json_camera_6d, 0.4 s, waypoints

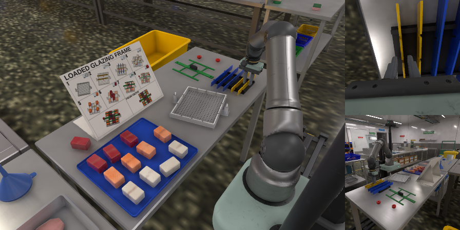R 405 -179 1295, 1 76 65, -78 -40 48, 22. Base. Camera 749, -1 -76 -65
{"arm": {"position": [0.405, -0.179, 1.295], "rotation": [-0.625, 0.514, -0.588, -0.781, -0.399, 0.481], "gripper": 0.022}, "base": [0.000, 0.000, 0.000]}

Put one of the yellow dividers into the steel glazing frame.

{"arm": {"position": [0.404, -0.172, 1.302], "rotation": [-0.625, 0.514, -0.587, -0.781, -0.399, 0.481], "gripper": 0.022}, "base": [0.000, 0.000, 0.000]}
